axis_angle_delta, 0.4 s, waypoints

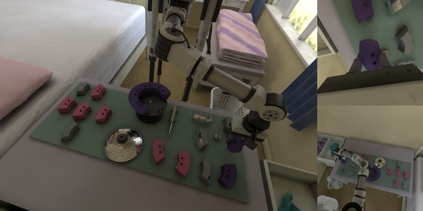R 720 360 77, 0 -1 -100, 0 -100 1, 42. Base. Camera 1069 97 604, -64 -12 -76, -26 96 7

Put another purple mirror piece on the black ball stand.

position: -4.8 -14.7 5.7; rotation: 0.63 -0.68 0.36 0.1; gripper: 3.9
base: 0.0 0.0 0.0
